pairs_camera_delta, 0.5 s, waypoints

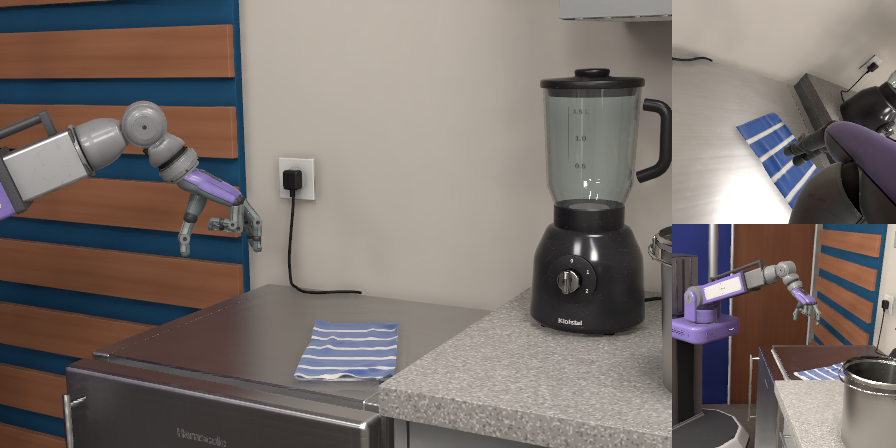R -184 35 1576, 2 98 18, 97 -7 25, 93, tips 15 -10 122, 24 103 119, 7 105 123, -9 32 78, -18 32 70. Camera 1332, -2 -98 -18

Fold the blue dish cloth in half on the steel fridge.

done
